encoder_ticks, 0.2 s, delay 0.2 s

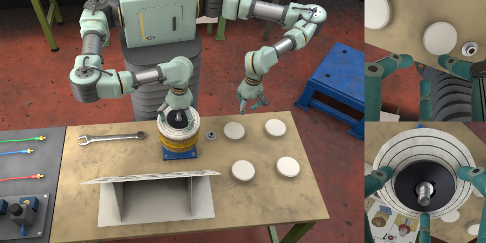R joints 94 13 -92 111 -121 107 157, 398 10 995, 0 -1 -100, 4 100 -1, 100, tips 0 -58 147, 50 29 146, -50 29 146. L joints 92 63 -100 131 -126 100 -6, 369 288 949, 0 0 -100, 73 -68 0, 41, tips 0 29 146, 25 -15 147, -25 -14 146. Torso joints 398. Base. Camera 1101 -131 1936, -58 13 -80, 21 98 0
3112,2195,999,3313,668,3261,3830,100,0,-58,147,50,29,146,-50,29,146,3096,2767,906,3535,616,3184,1979,41,0,29,146,25,-15,147,-25,-14,146,398,0,0,2048

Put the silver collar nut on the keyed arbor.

3180,2227,1022,3341,733,3279,3689,101,0,-59,147,51,29,146,-50,29,146,3026,2625,920,3520,566,3172,2142,42,0,29,146,25,-15,147,-25,-14,146,398,0,0,2048
